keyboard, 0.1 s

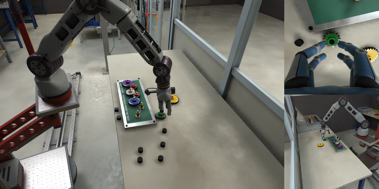R 113 652 731, 10 99 0, -3 0 100, 32, tips 19 -24 146, 18 24 147, -18 24 146, -18 -24 146. Base. Camera 1548, 0 60 80, 100 0 0

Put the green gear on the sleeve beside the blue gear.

> f5
